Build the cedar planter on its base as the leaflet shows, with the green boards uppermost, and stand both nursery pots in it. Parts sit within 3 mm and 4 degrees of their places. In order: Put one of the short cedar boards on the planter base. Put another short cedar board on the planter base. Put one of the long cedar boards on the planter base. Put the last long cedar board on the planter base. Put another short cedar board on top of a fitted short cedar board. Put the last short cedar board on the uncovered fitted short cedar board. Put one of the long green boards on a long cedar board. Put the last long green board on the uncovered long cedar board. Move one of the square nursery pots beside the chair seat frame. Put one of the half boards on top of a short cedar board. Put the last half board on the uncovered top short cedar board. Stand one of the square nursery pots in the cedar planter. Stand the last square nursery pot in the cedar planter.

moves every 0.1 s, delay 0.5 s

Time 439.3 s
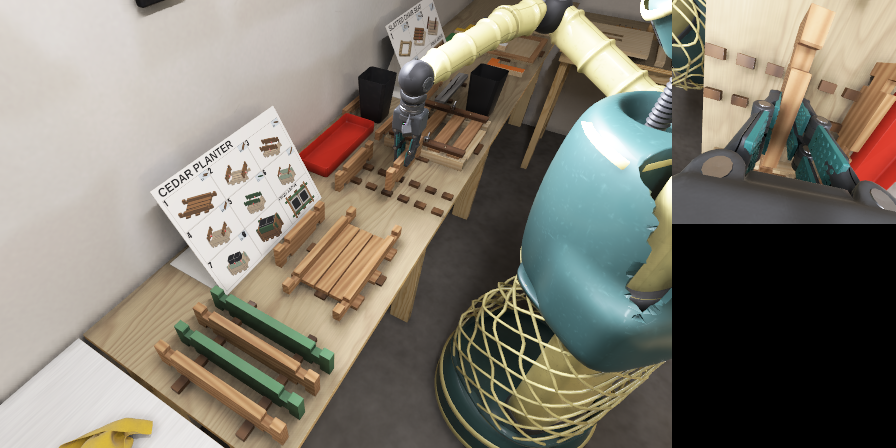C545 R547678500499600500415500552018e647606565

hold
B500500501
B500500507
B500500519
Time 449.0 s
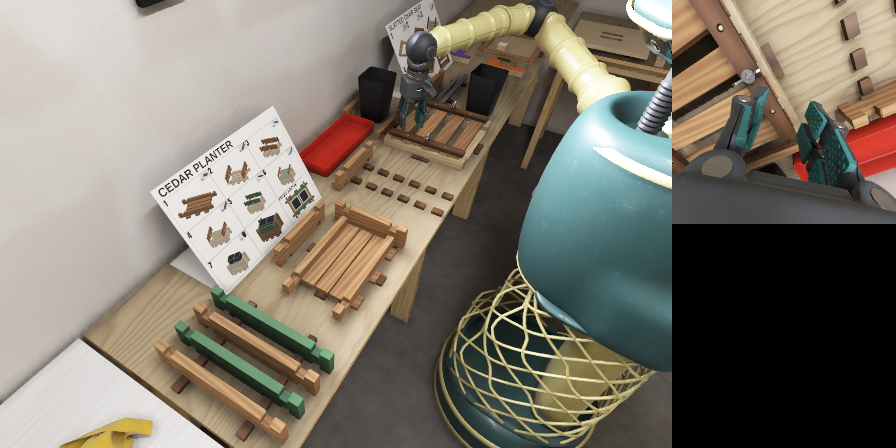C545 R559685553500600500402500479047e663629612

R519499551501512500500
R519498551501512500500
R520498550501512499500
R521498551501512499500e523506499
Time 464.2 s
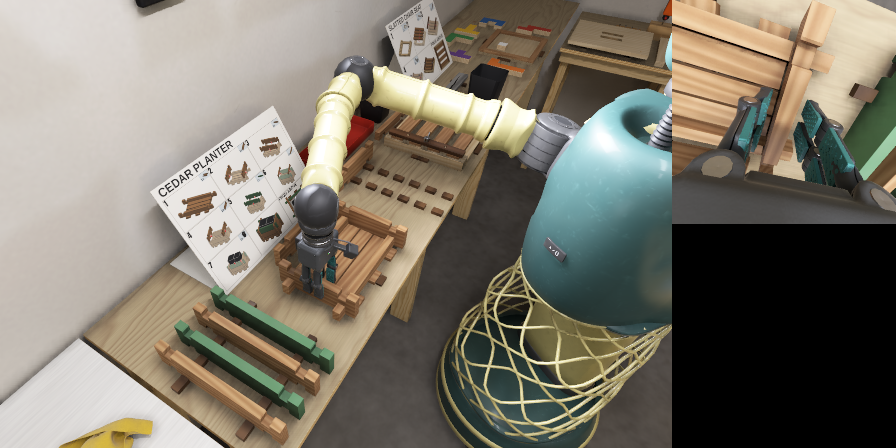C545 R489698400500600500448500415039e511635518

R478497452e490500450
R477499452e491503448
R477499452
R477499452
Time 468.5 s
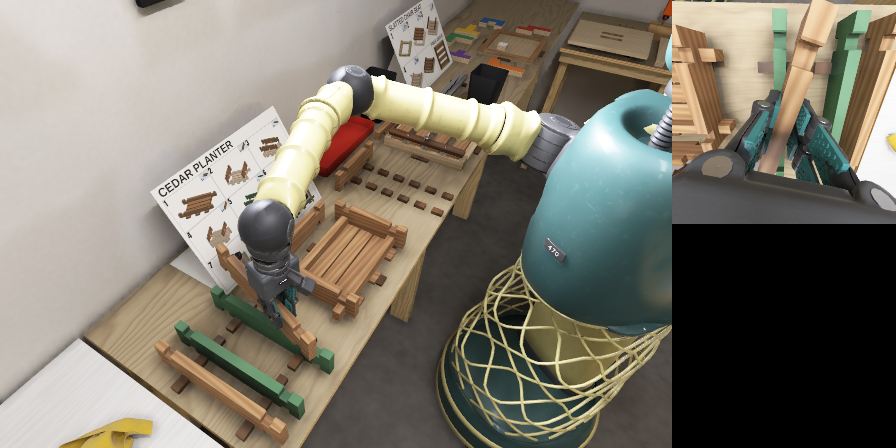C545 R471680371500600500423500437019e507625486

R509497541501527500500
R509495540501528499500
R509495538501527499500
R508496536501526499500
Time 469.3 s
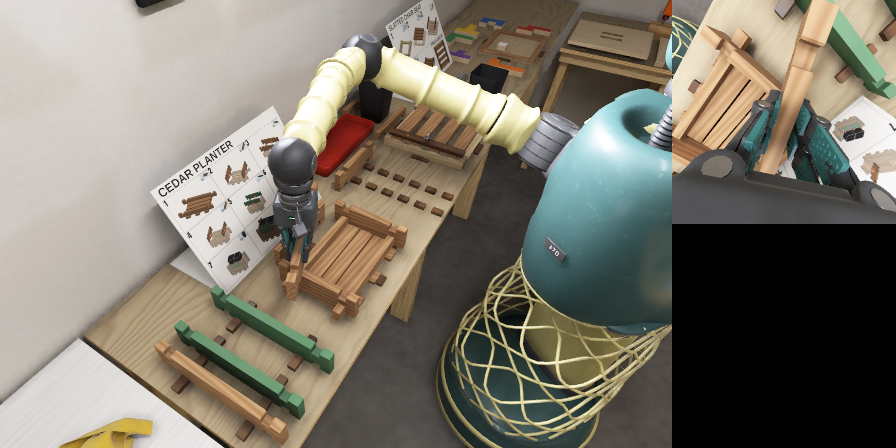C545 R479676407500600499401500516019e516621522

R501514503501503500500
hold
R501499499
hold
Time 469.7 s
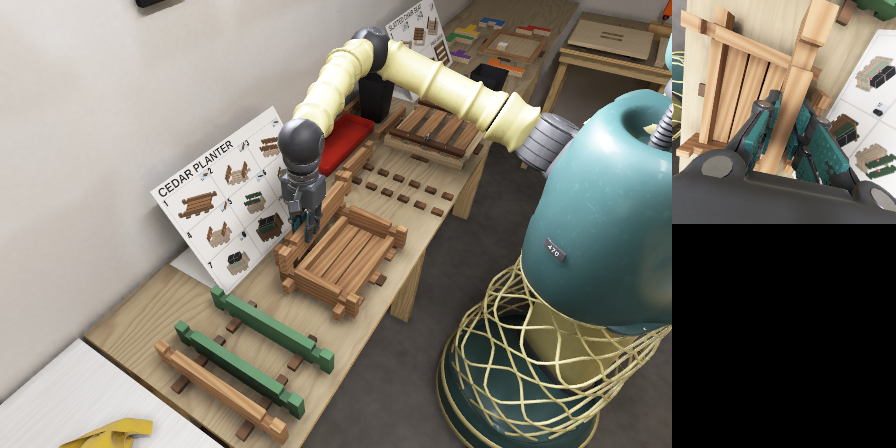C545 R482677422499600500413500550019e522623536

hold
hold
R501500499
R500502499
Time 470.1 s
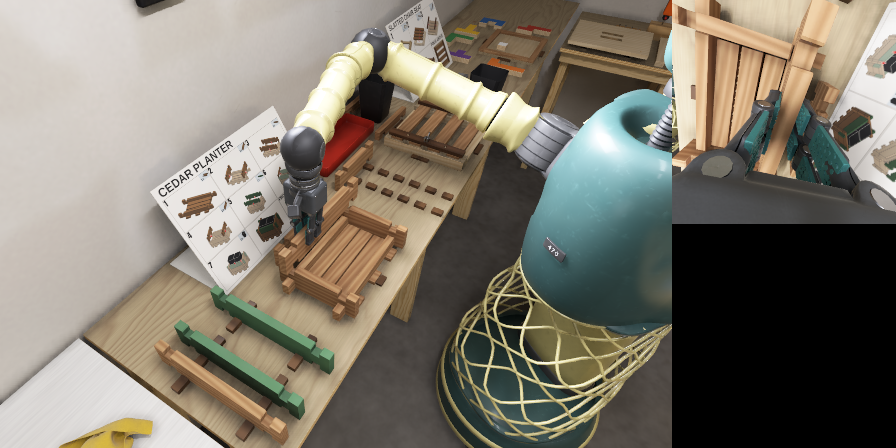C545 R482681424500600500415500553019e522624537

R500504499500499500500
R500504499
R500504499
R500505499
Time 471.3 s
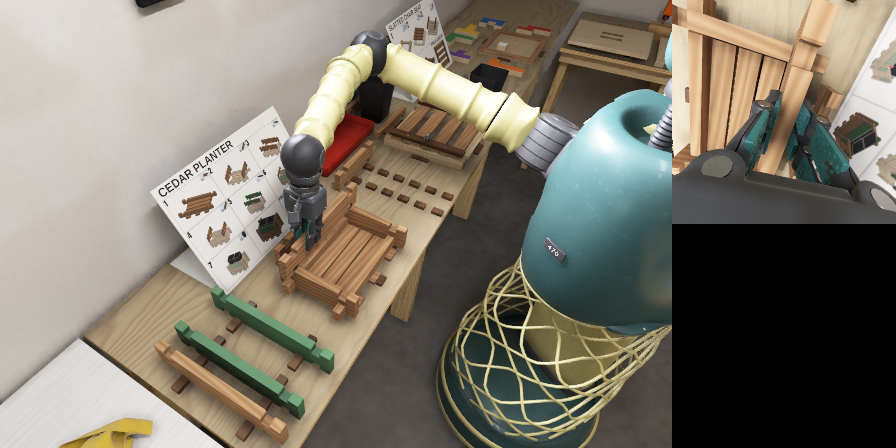C545 R482686423500600500415500552019e521625537

R500505499
R500504499
R501505499
R501505500
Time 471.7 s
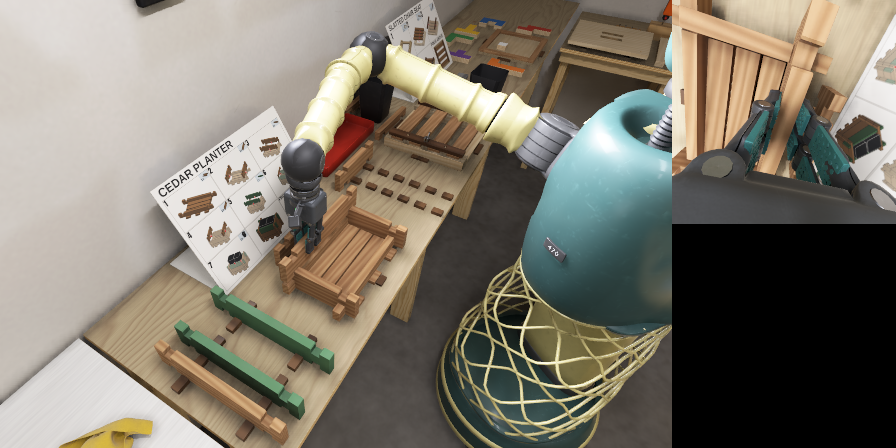C545 R482689423500600500415500552019e521626537

R500503500
hold
hold
R500500500
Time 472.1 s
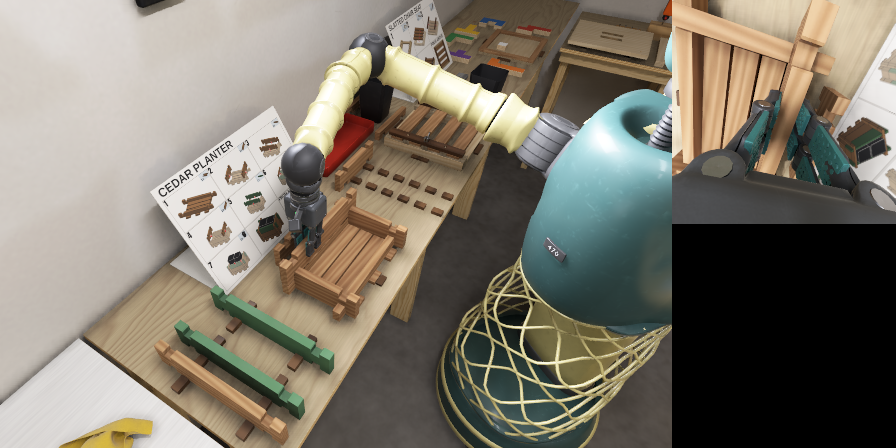C545 R482691423500600500415500552019e521627537

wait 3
R500499500
hold
hold
R501499499
R501500499500500500520
hold
hold
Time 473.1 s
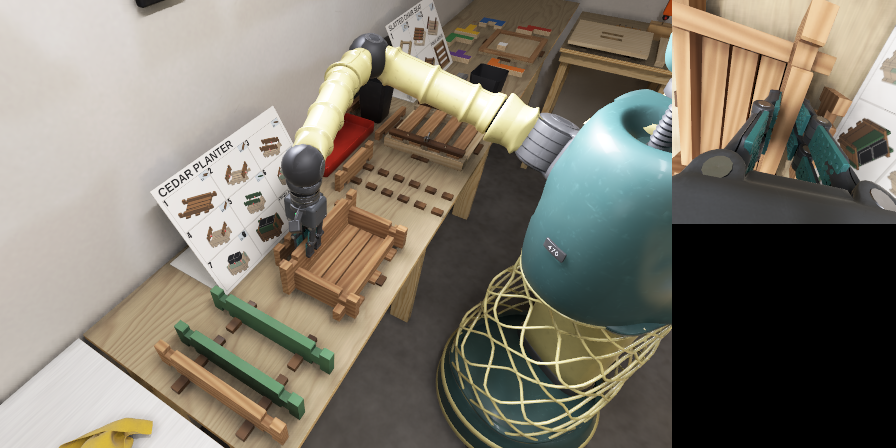C545 R482692423500600500415500552019e521627537

hold
hold
hold
R500498500
R500494500e500495500
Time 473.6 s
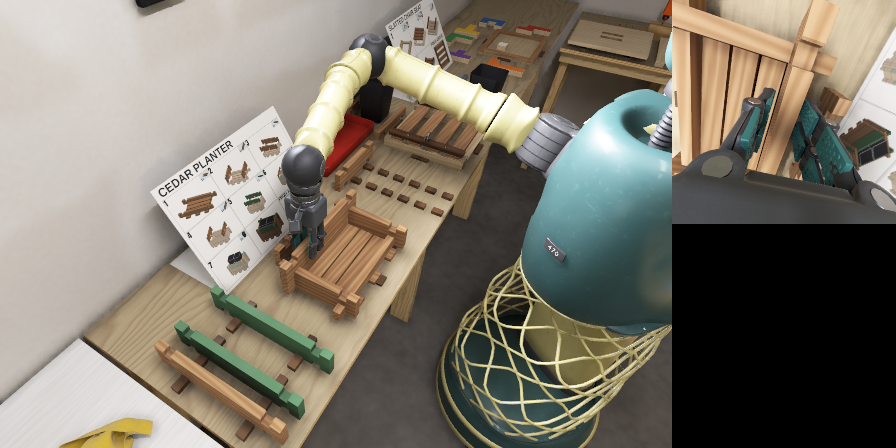C545 R482692423500600500415500552039e521627537

R501488500e500488500
R501482499e500482500
R501478499e500480500
R500474499e500477500
R500474500e500477500
R500476500e500477500
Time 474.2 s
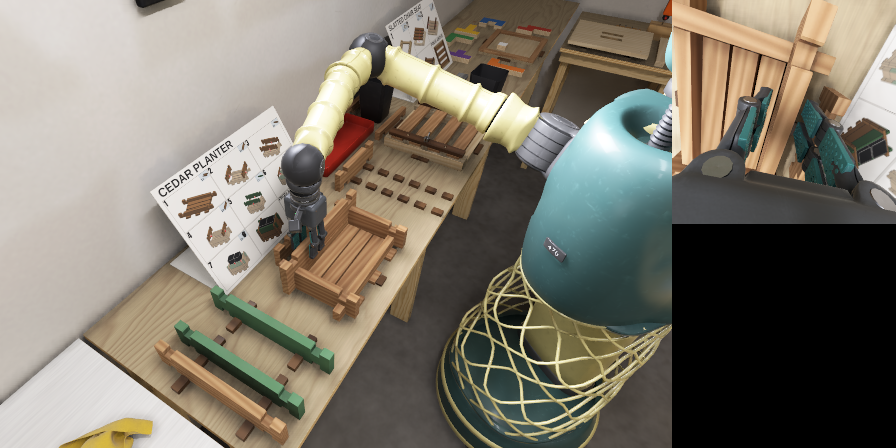C545 R482690423500600500415500552039e521625537

R501478500e500478500
R501479499e500478500
R500478499e500478500
R500478499e500479500
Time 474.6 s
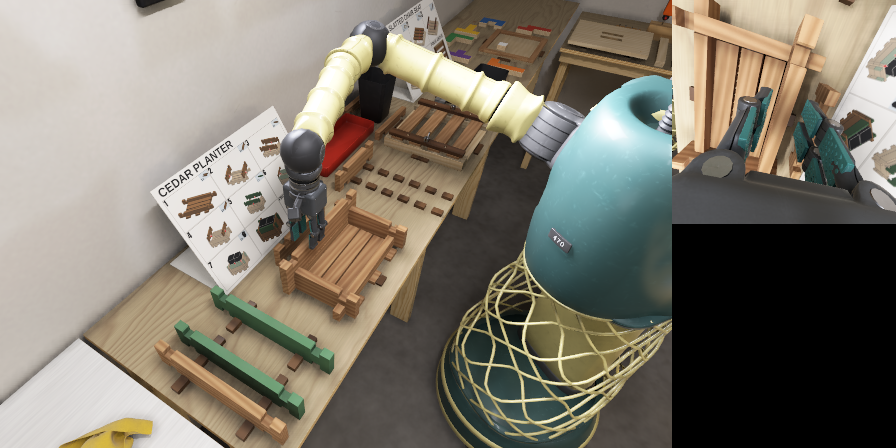C545 R482680423500600500415500552039e521615537

R500479500e500479500
R501479500e500479500
R501478500e500478500
R500478499e500478500
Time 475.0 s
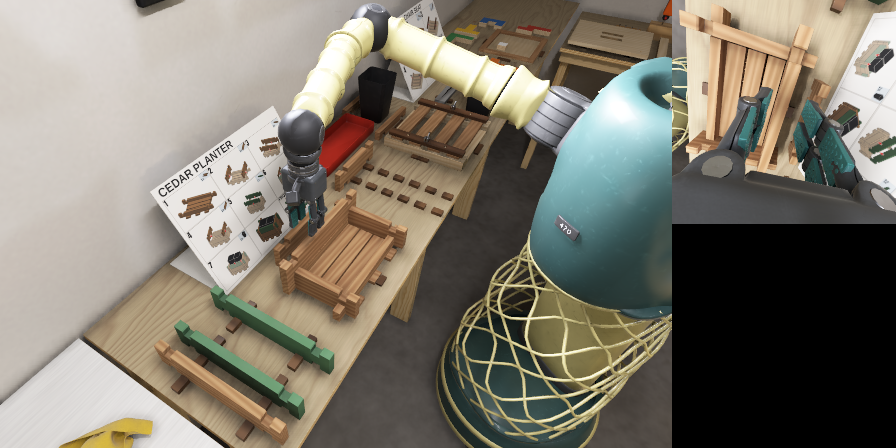C545 R482671423500600500415500552039e521608537

R500479499e500479500
R501482500e500481500
R501487500e499484500
R500493500e499492500
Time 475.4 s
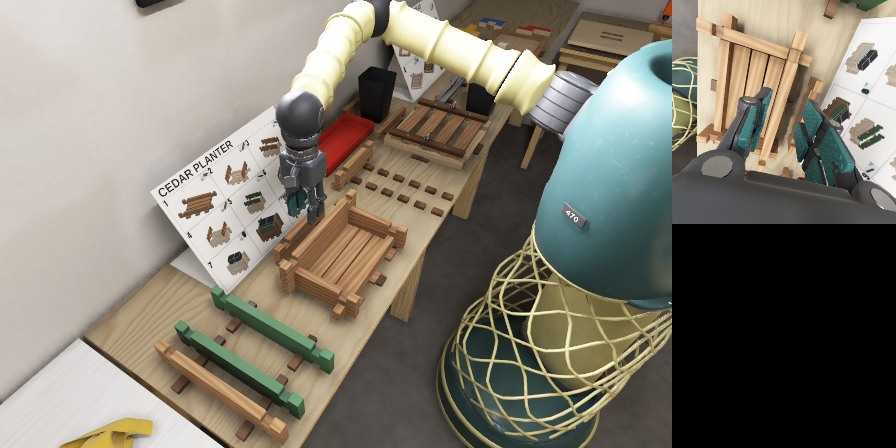C545 R482662423500600500415500552039e521598537

R500498499e500497500
hold
hold
hold
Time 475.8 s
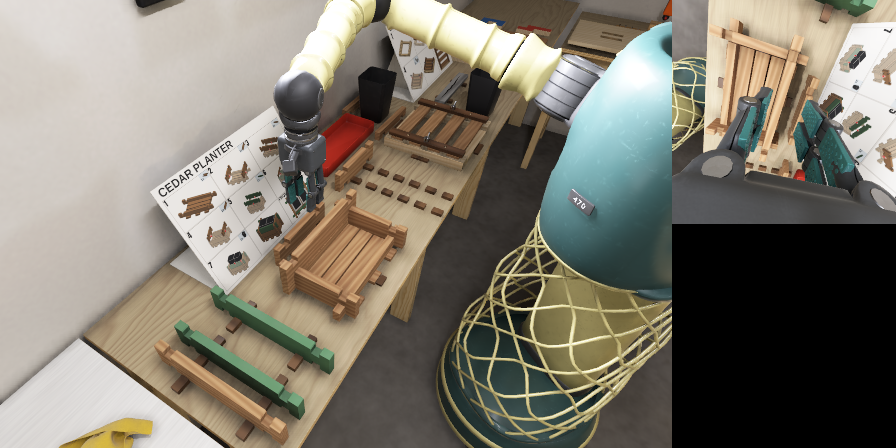C545 R482653423500600500415500552039e521589537

R498504487500494500507
R494510473500487500500
R490515462500482500500
R488516457500479500500
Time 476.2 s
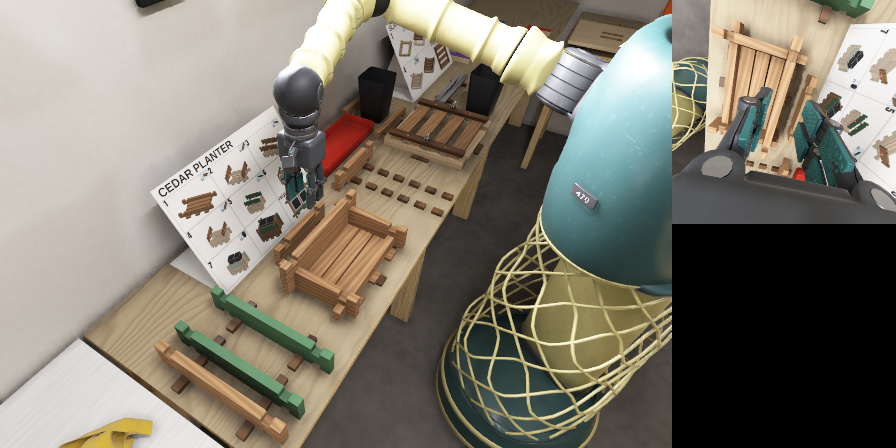C545 R482651423500600500415500552039e521587537

R488516456500477500500
R487517455500477501500
R486517454500478501500e485511456
R485516454499478501500e487512457
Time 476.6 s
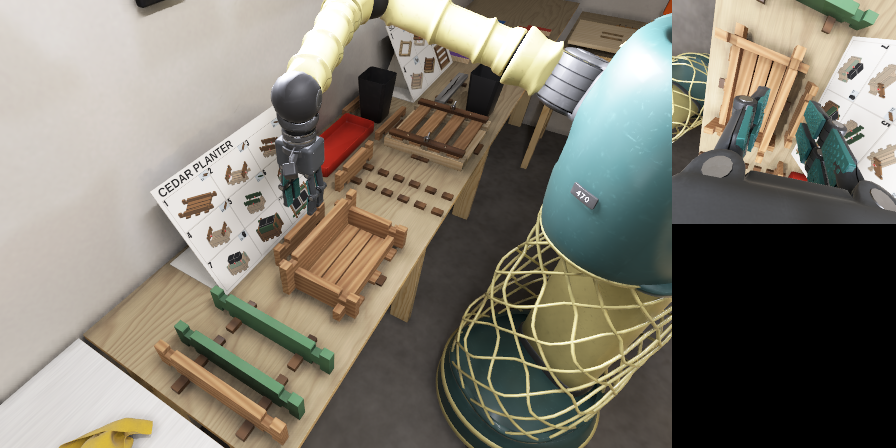C545 R480654416500600500409500541046e516587527

R485515455499477501500e489512456
R486515455500477501500
R487516454500477501500
R487516454499478500500
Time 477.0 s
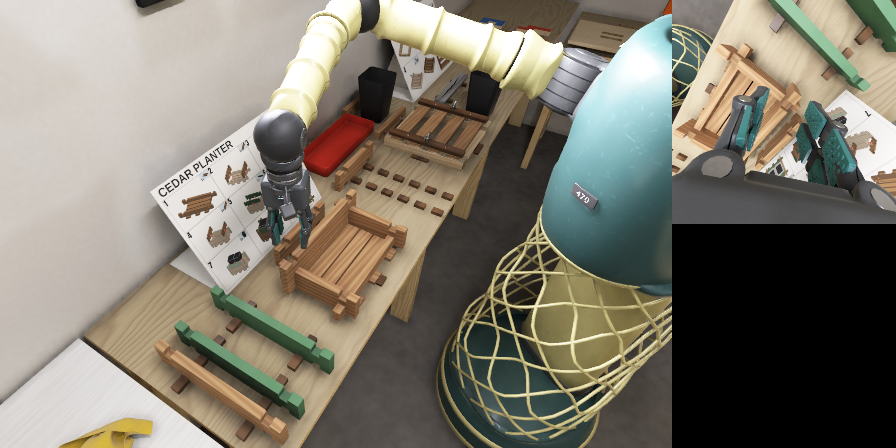C545 R474662396500600501400500508046e509590507

R486517454499478500500
R485519454499477501500
R484518454499477501500
R484517455499478501500
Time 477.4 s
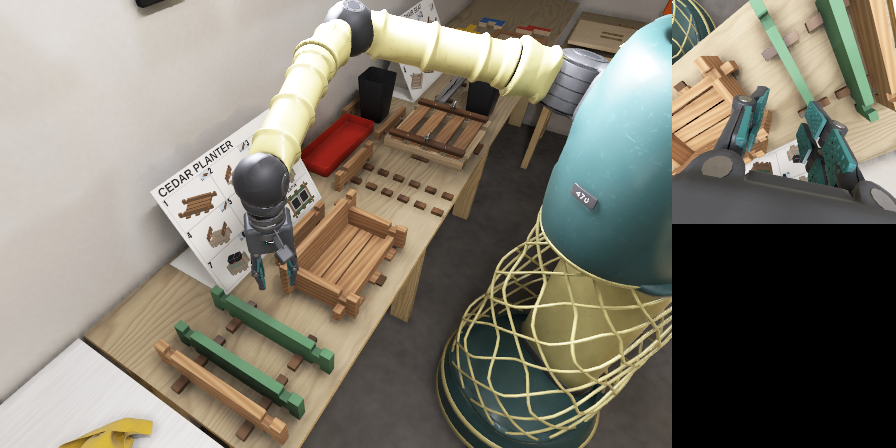C545 R468669376500600501404501473046e504596486

R486516455499478502500
R488516458500479502500
R491517466500483501500
R493516476499488501500
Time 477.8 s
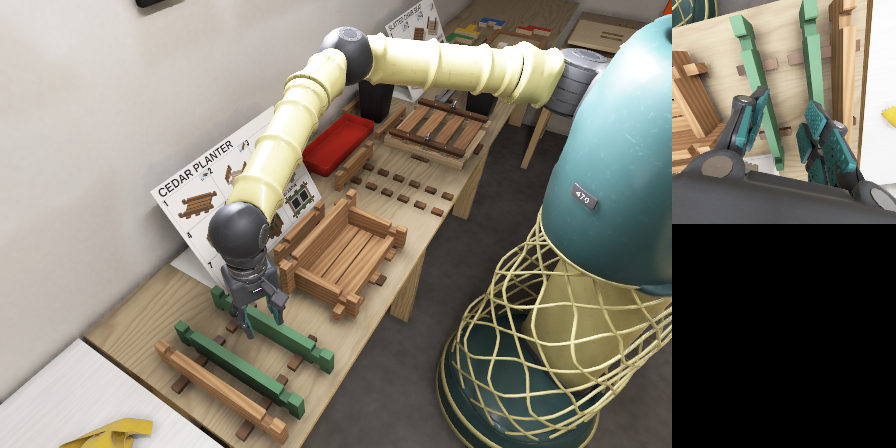C545 R461677356501600501419501442046e504603464

R496509488
hold
R500499501500500501500
hold
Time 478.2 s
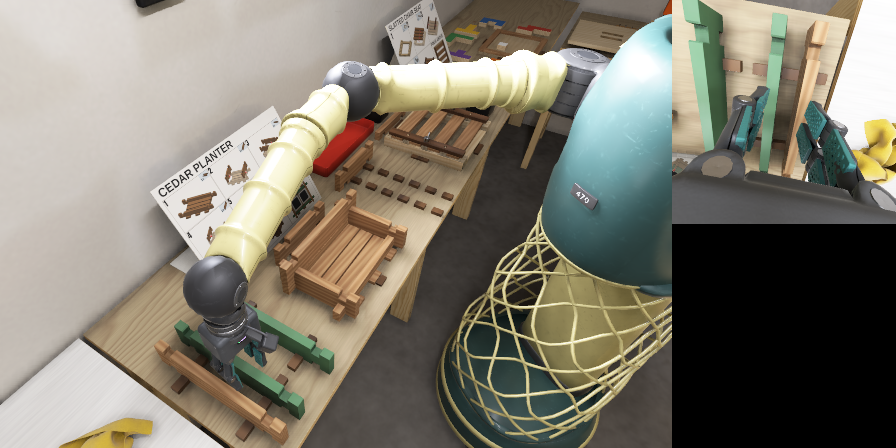C545 R456684337501600501441501419046e507610442

R500501500500500500493
R499510501
R499519501
R499525501
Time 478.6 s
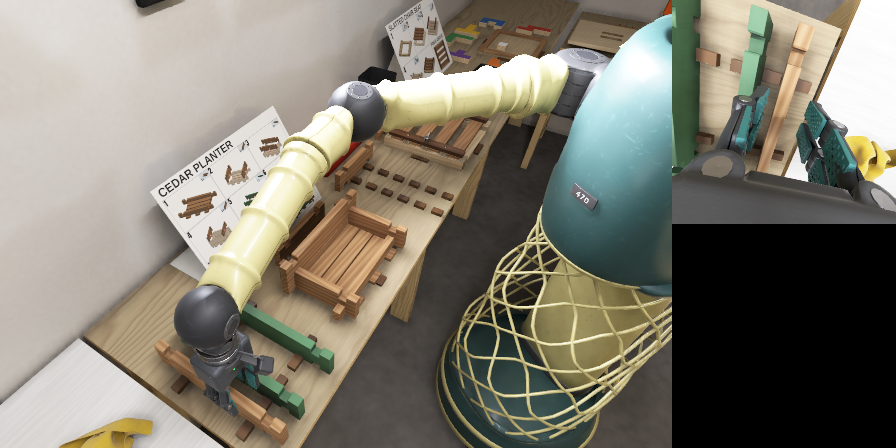C545 R454688333501600500447501415046e508613439

R499527501
R500522501
R501515501
R501508500
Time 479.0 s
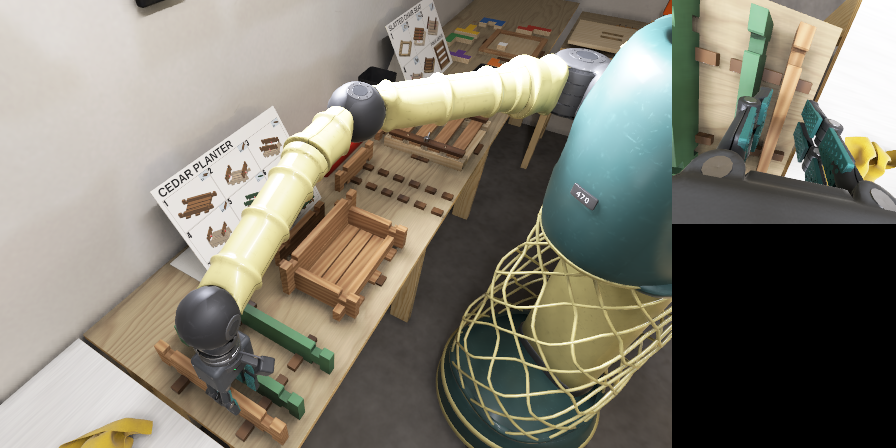C545 R454691333500600500448501415039e508615438

hold
hold
R500499500500500501461
hold
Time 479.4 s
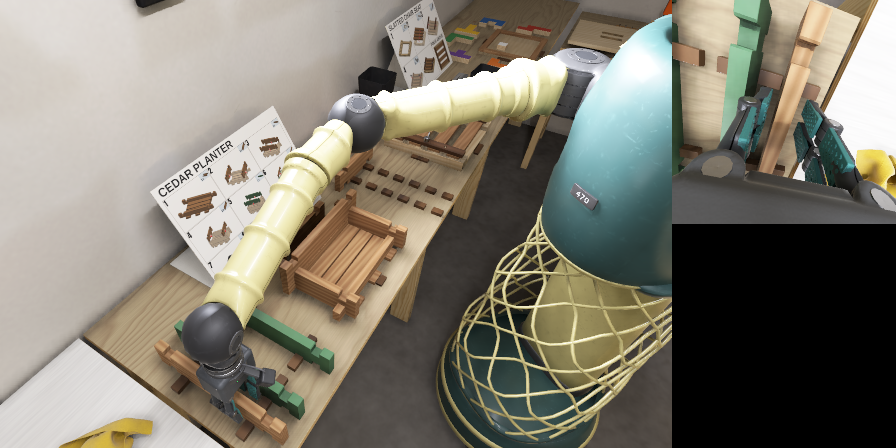C545 R454701333501600500448501415039e508619438

R500500500500500500500
R500500500
hold
hold
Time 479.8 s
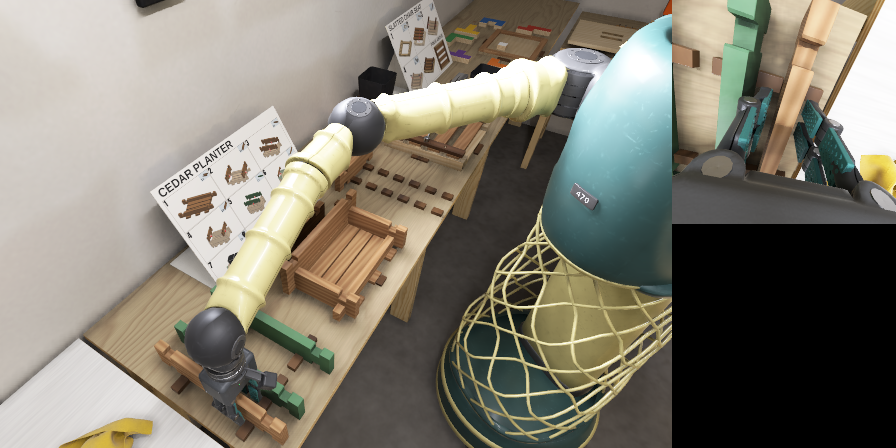C545 R454703334500600500447500415039e508620438

R501484501
R502467503
R504456506500503500500
R507456510500506500500
R513463518500511500500
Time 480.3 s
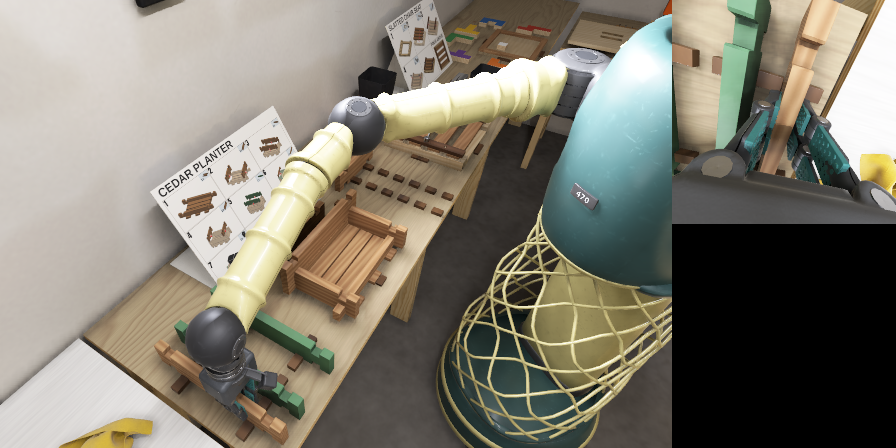C545 R454703334500600501447500415019e508620438

R521472527500516499500
R529479536500521499500e492483548
R533482541501524499500
R535483541501526499500
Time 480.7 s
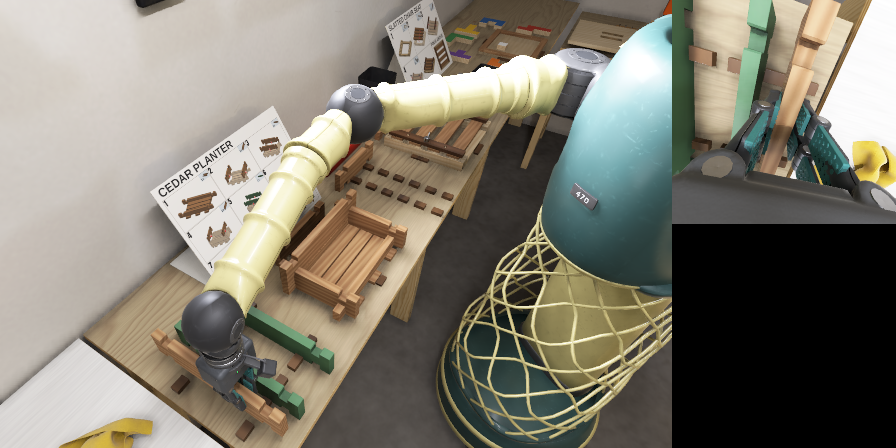C545 R455691335500600500446500416019e507613441

R536483540500526499500
R536486540501526499500
R536491541501526499500
R535495541501526499500e505491545
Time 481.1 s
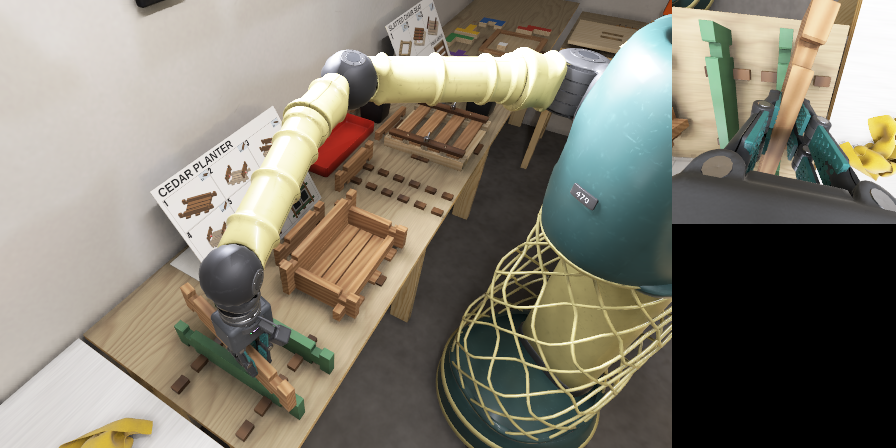C545 R465677348499600500425499434019e504601464

R535498540501527499500e506493543
R534502541501527499500e507495542
R532504542501526499500
R533506543501526499500
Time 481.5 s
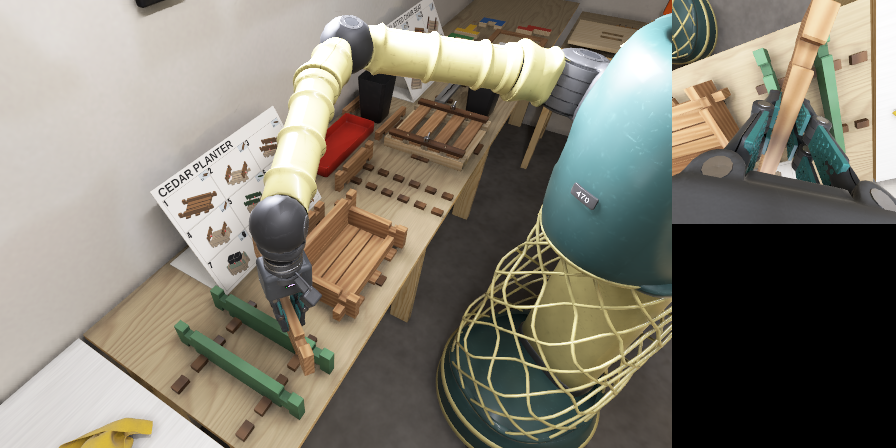C545 R481671366499600500405499469019e505594485

R534508541501526499500
R529510537500523499500
R522512530500519499500e508508528
R514518521501513499500
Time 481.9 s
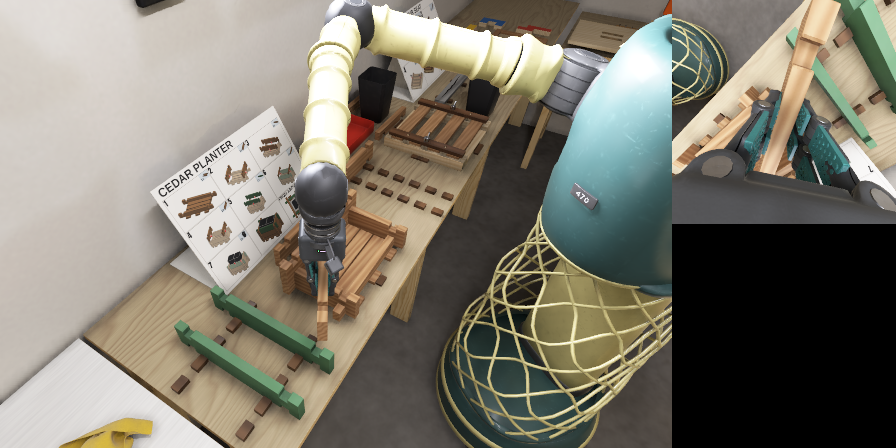C545 R496671384499600500400499509019e508591504

R508523512501507499500
R504515505
R501504501
hold
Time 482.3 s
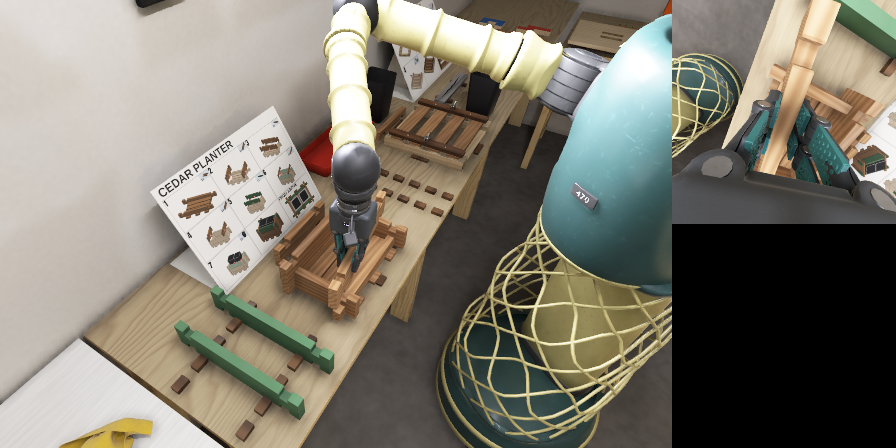C545 R509675401499600499410500544019e512592520

hold
R500501500501500500500
R501503499
R501504499
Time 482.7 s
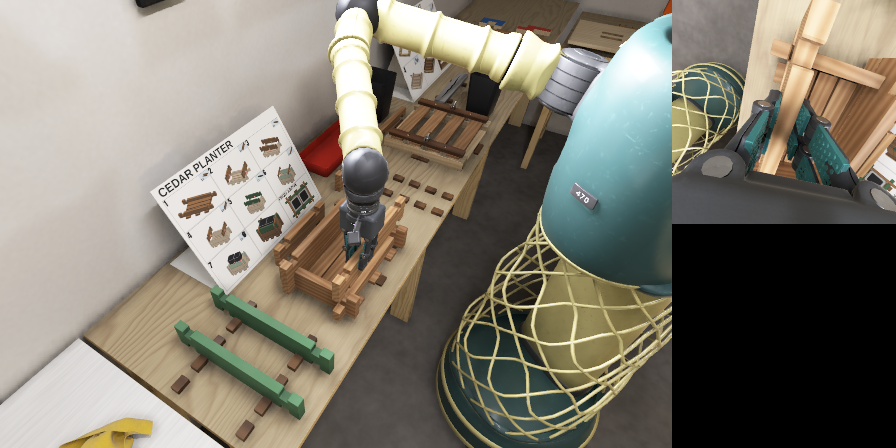C545 R511682406500600500415500552019e512595522

R501505499
R501505500
R501505500
R500505500
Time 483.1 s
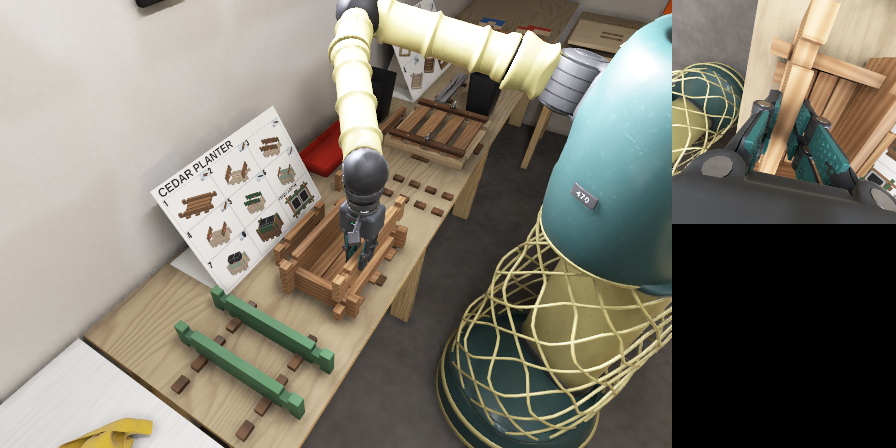C545 R512682406500600500415500552019e512595522

R500505500
R500505500
R500505500
R500505500
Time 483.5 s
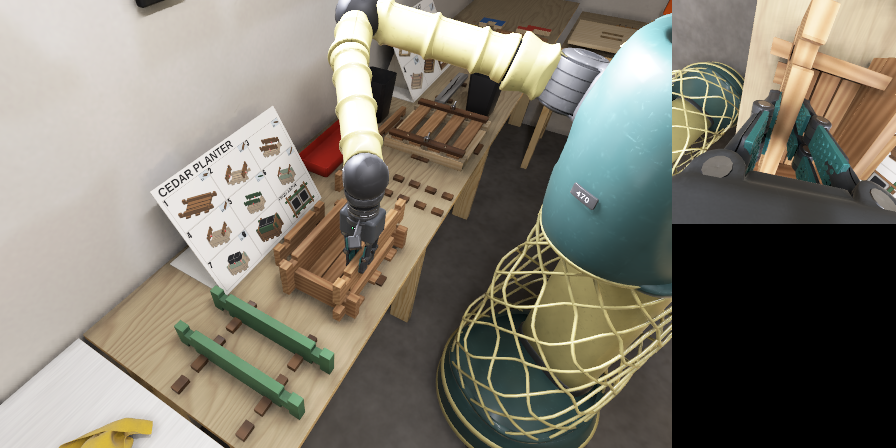C545 R512685406500600500415500552019e512596521

R501505500
R501505500
R500505500
R500505500
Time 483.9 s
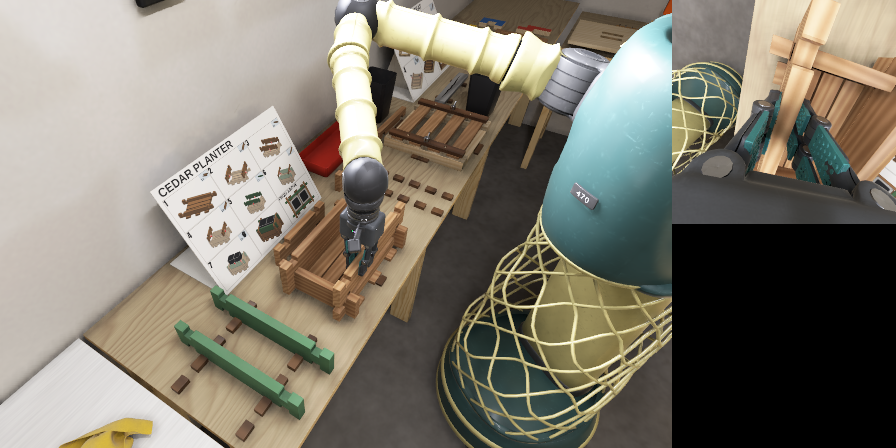C545 R512687406500600500415500552019e512597521

R501505500
R501505500
hold
hold
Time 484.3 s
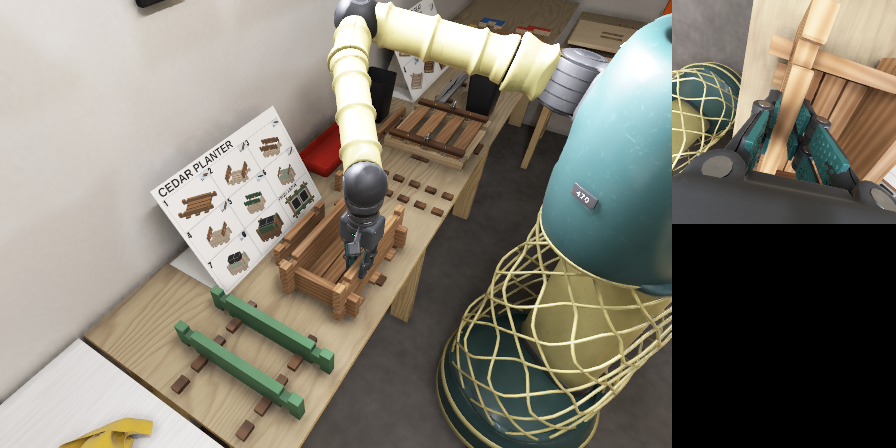C545 R512690406500600500415500552019e511598521

R500499500
hold
hold
hold
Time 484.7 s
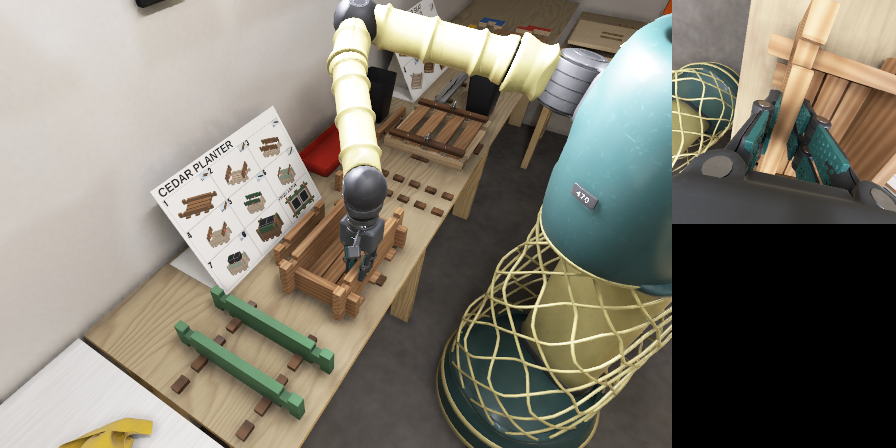C545 R512692406500600500415500552019e511599520

R501500499500500500520
hold
R500500500
hold
R500498500
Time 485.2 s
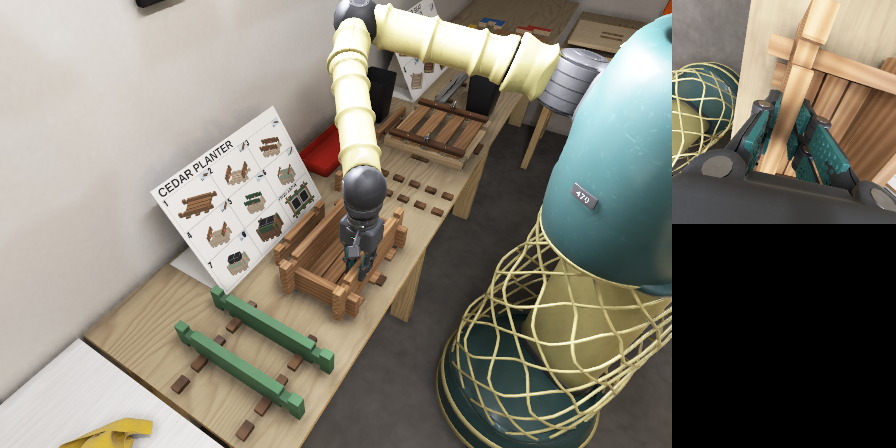C545 R512692406500600500415500552019e511599521

R501487500
R500474500500500500507
R493472506
R485477515
